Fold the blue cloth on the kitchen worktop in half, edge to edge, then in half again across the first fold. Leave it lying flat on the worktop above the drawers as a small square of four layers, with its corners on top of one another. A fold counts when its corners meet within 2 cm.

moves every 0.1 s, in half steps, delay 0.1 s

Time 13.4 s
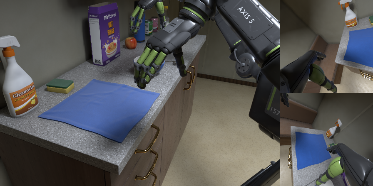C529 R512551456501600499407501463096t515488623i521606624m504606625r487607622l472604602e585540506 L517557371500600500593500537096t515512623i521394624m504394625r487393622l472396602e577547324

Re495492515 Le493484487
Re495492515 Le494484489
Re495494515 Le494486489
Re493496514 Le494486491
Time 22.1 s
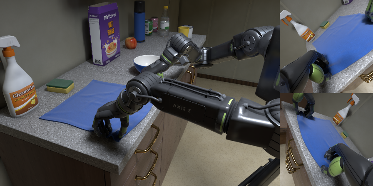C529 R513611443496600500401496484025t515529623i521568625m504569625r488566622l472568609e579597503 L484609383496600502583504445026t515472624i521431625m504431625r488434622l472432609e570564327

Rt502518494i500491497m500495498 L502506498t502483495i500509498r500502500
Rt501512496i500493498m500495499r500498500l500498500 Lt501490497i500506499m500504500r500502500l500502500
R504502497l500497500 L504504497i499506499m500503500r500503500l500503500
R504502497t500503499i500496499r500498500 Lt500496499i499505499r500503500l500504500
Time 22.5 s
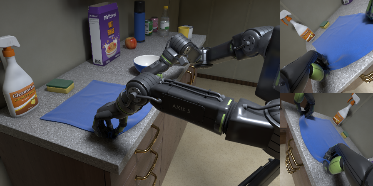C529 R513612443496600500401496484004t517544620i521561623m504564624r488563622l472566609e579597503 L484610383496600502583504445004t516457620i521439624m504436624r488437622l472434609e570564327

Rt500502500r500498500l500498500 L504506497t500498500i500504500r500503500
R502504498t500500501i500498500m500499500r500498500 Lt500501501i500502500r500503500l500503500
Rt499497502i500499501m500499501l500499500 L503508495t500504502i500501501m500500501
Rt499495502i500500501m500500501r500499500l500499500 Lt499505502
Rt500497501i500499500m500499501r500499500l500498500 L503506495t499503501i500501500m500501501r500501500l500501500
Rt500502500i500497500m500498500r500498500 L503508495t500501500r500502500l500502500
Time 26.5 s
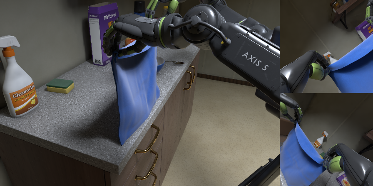C529 R515546442464593493408463484000t516545621i521560625m504558624r488555622l473557609e581543514 L490547380447577535565563458001t516456622i520440625m504442625r488446622l472444609e580548299

R455552517 L455556519
R451552520 L453554520
R448550525 L449550523
R446546527 L448546525
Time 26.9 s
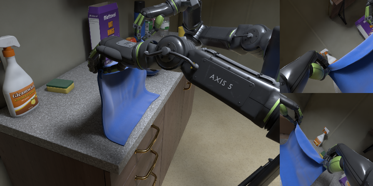C529 R504558447463593493409463484000t516545621i521560625m504558624r488555622l473557609e568571508 L479560385447577535565563458001t516456622i520440625m504442625r488446622l472444609e576554307

R446542525 L446544527e476512572
R446542525 L444544526e480510582
R448548523 L448546523e480526590
R451552520 L453552520e487536597
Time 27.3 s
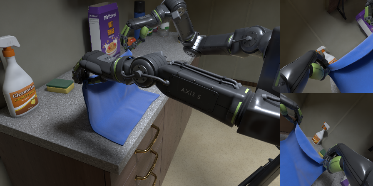C529 R493568452464593493408463484000t516545621i521560625m504558624r488555622l473557609e568583505 L468569390447577535565563458001t516456622i520440625m504442625r488446622l472444609e571557322

R470560512500500500500 L472564512498500498500e494534579
R493568504502500498500 L495572503495500495500e499526543
R513568493502500491500 L511564496491498487500
R529560484503502487500 L521550492487498478500
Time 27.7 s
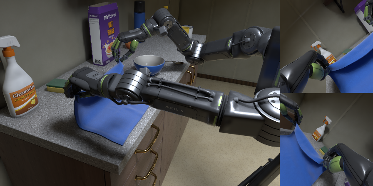C529 R484583457465593493408464484000t516545621i521560625m504558624r488555622l473557609e571592502 L459584394449579534566561456001t516456622i520440625m504442625r488446622l472444609e569564336

R544548477503502485500 L528534488485500475500
R556540472503500483500 L536526487483500475500
R543524481502500487500 L528512488488500482500i500512496r500501500
R519508492501500496500 L515502493
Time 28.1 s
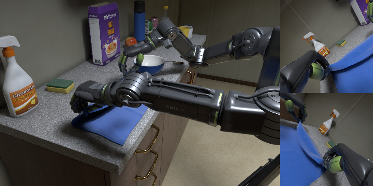C529 R493595452476597495405475484000t516544621i521560625m504558624r488555622l473557609e575596502 L465594392463590524575544451001t516457622i520440625m504442625r488446622l472444609e569561335

L505498497498500498500
Lt501486494
Lm500505498l501501500
hold
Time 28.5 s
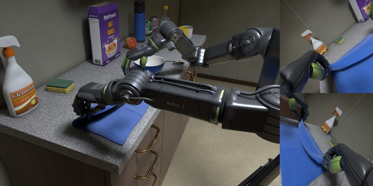C529 R495597451477597496404477484000t516544621i521560625m504558624r488555622l473557609e575597502 L466595391467592522577540450001t516457622i521441625m504442625r488447622l472444609e569560335

hold
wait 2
R505496497500500498500 L506496499500500498500
R521498492502498491500 L520496496494500491500
R538500484503496487500 L533498491489498484500
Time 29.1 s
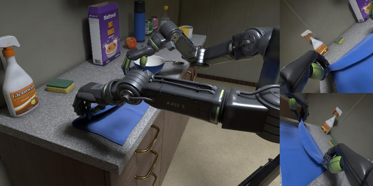C529 R496597451478597496404478484000t516544621i521560625m504558624r488555622l473557609e575596502 L466595391467592522577539450001t516457622i521441625m504442625r488447622l473445609e569560335

R542502483503496485500 L534500487485496478500
R534506485505498483500 L530500488485498477500
R524510489505498483500i499490497 L523506493485500477500t501485494
R519512492503498483500 L517512494487500478500
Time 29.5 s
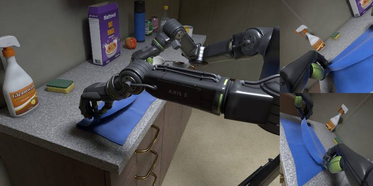C529 R503598448489599498402489481000t516544622i521560625m504558624r488555622l473557609e573593503 L473596388481597512583522448001t516457622i521441625m504442625r488447622l473445609e569555334

R511508496m500497499 L514508497493500487500m500505498
Ri499490496 Li499512496
Rt501513494
hold
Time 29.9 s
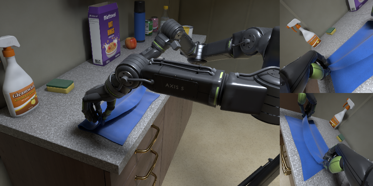C529 R506600447497600499402497480000t516544622i521559625m504558624r488555622l473557609e572592503 L475598388491599506584511447001t516457623i521441625m504442625r488447622l473445609e569555340

Rt501513495 Lr500501500
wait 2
Rm501497499r500499500l500499500 L504498499
Ri500489496
hold
L506498499
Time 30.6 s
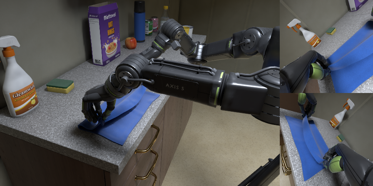C529 R506600447497600499402497480000t516545622i521560625m504558624r488555622l473557609e572592503 L475598387491599506584511447001t516458623i521441625m504442625r488447622l473445609e569555340

hold
R509498494 L511496496
R522498489 L522496489
R532496485 L532496485
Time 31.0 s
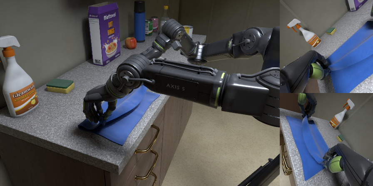C529 R507600447497600499402496480000t516544622i521560625m504558624r488555622l473556609e572592503 L476598387491599506584511447001t516458623i521441625m504442625r488447622l473445609e569554338

R536496485 L536496485500500500500
R528498488 L529498490
R513498495 L513498495
hold
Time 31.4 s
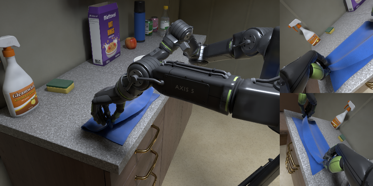C529 R513600444496600499402496480000t516544622i521560625m504558624r488555622l473556609e574593503 L482598384491599505584511447001t516458623i521441625m504442625r488448622l473445609e570552326

hold
L504498499
hold
hold
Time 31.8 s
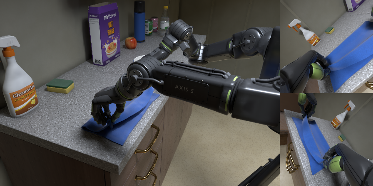C529 R513600444497600499402497480000t516544622i521560625m504558624r488555622l473556609e574593503 L482598385491599505584510447001t516458623i521441625m504442625r488448622l473445609e570552326

hold
Ri499489497
Rt501508496i499492497m500498499r500502500l499502500 Lt501489495i500509497m500503499r500497500l499498500
Rt500495500i500500499m500504500r500508500l499508501 Lt500502499i500500499m500496500r500492500l499492501
Rt499483502i500507500m500510501r500510500l500513500 Lt499515501i500492500m500490500r500490500l500487500
Rt499480503i500509501m500511502r500508499l500510500 Lt499518502i500489500m500489500r500487500l500490500
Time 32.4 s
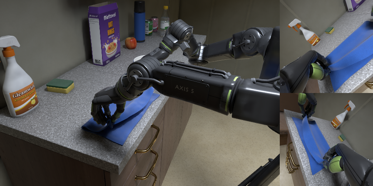C529 R513600444497600499402497480001t516543622i521560625m504558624r488557622l472559609e574593503 L482598384491599505584510447002t516459623i521441625m504441625r488445622l472442609e570552326

Rt499483502i500509501m500508501r500509500l501508499 Lt499517502i500490500m500491500l501493499
Rt500493500i500504500 Lt500508501i500495500m500496500r500493500l500495500
Rt500498500i500501500l500503500 Lt500502500i500499500m500499500l500496500
Rt500499500i500501500m500501500r500503500l500502500 L504496499t500501500i500499500m500499500r500497500l500496500
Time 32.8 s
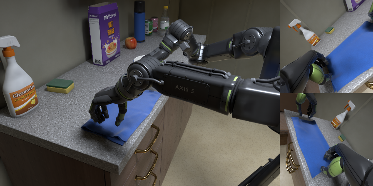C529 R513600444497600499402497480030t515524624i521569625m504569625r488568621l473571609e574593503 L482598384491599505584510447031t515477624i521430625m504430625r488432622l473431609e570552326

R498480492500494500500t500496500i500504500m500504500r500504500l500504500 L510468490500498500500t500503500i500497500m500497500r500495500l500495500
R492456483500486500500t500498500i500502500m500502500r500502500l500503500 L520428478500496502500t500502500i500498500m500498500r500497500l500497500
R487456476500476500500t500496500i500504500m500505500r500504500l500505500 L528416466500494502500t500504500i500496500m500496500r500496500l500496500
R482476471500470500500m500502500l500503500 L534432458502492502500t500502500i500498500m500498500r500498500
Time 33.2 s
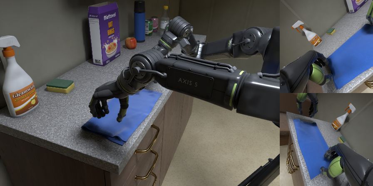C529 R512596443497600499403497475035t515521624i521572625m504572625r488572622l473574609e570589503 L484591382490599505585511448036t515478624i521428625m504428625r488427622l472425609e571547322

R479492468500466500500t500496500i500504500m500503500r500504500l500503500 L538448456502490502500t500503500i500496500m500497500r500497500l500497500
R479498466500466502500t500498500i500502500r500502500 L539456453502490502500i500498500l500498500
R476500462500466502500t500498500i500502500m500502500r500502500l500502500 L543460450500490502500t500503500i500498500m500498500r500498500l500498500
R474500460500466500500t500498500i500502500m500502500r500502500l500502500 L544464446500490502500i500498500m500498500r500498500l500498500
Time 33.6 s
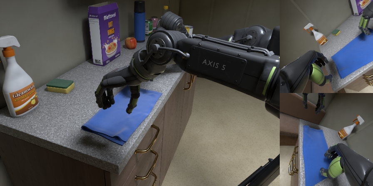C529 R507593436497600499412497452042t515518624i521576625m504575625r488576622l472578609e565586501 L491579373488599506588513455042t515481624i521425625m504425625r488424622l472422609e577539309

R473502459500464500500m500502500 L548470443502492502500t500502500r500498500l500498500e541474443
R473504457498464500500t500498500i500502500m500502500r500502500l500502500 L549472441502492502500t500502500i500498500m500498500r500498500l500498500
R470506455498466500500 L552476436500490502500
R468508451500466502500t500498500i500502500m500502500r500502500l500502500 L557480431500490502500t500502500i500498500m500498500r500498500l500498500
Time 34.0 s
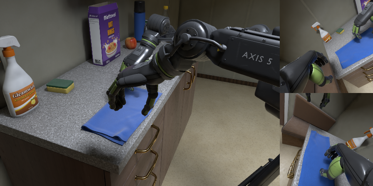C529 R500595427498600498429497430046t515516624i521577625m504577625r488578622l472580609e557588494 L501572361486599506591516461046t515484624i521423625m504423625r488422622l472420609e586533296

R465512448500466502500 L561486428500492502500e561492439
R464514446500466500500 L561492426502492502500e566492442
R476510462500476502500 L545494448502494500500e545500460
R491502484 L520496480
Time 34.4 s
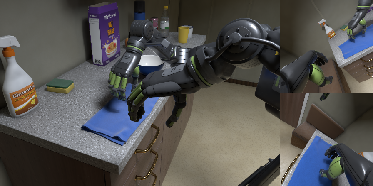C529 R492598416499600497450498414049t515515624i521579625m504579625r488580622l472582609e548590482 L513569345483598506593518468049t514485624i521421625m503421625r488420622l472418609e600531281

R500500500
hold
hold
L502498498
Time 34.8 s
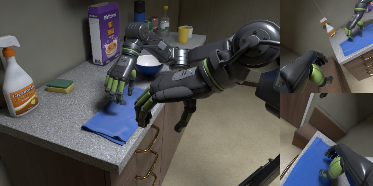C529 R491599414498600497453497412049t515515624i521579625m504579625r488580622l472582609e547591480 L515569342484598506594517469049t514485624i521421625m503421625r487420622l472418609e603531279

L501498496
L501500496
R504496499
L502498498
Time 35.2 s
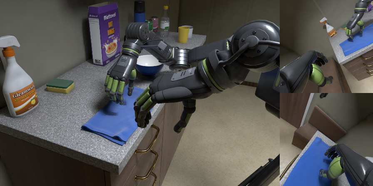C529 R491598414498600497453497412049t515515624i521579625m504579625r488580622l472582609e547591480 L515569342484598506594517469049t514485624i521421625m503421625r487420622l472418609e603531279

hold
hold
R502526498
R502554498498500500500
R502552500
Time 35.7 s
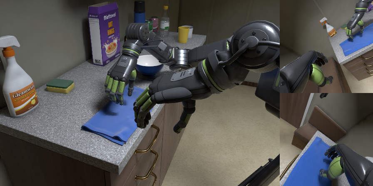C529 R491601414498600497453497412049t515515624i521579625m504579625r488580622l472582609e548592480 L515569342484598506594517469049t514485624i521421625m503421625r487420622l472418609e602531279

R502532500500500500500
R504514499
hold
hold
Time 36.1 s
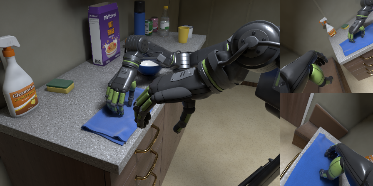C529 R491609414499600497453496412049t515515624i521579625m504579625r488580622l472582609e551595482 L515569342484599506594517469049t514485624i521421625m503421625r487420622l472418609e602532279

hold
R502498500
R502502500
R502504498
R502504498
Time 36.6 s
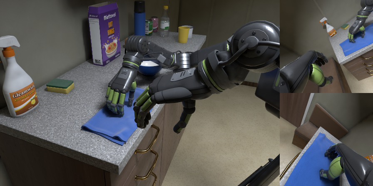C529 R491610414499600497453497412049t515515624i521579625m504579625r488580622l472582609e551595482 L515569342484598506594517469049t514485624i521421625m503421625r487420622l472418609e602532279

R502504500
R504504499
R502504500
R502504500
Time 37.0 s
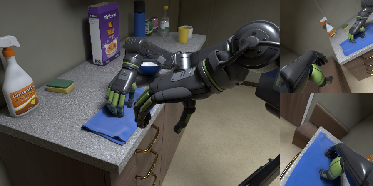C529 R491611414498600497453496412049t515515624i521579625m504579625r488580622l472582609e551596482 L515569342484598506594517469049t514485624i521421625m503421625r487420622l472418609e602532279

Rt500512500i500488500m500488500r500488500l500488500
R502504498
Rt501505500i500495500m500495500r500495500l500495500
R502506500t501504500i500494500m500494500r500495500l500495500
Rt501503500i500494500m500495500r500495500l500495500
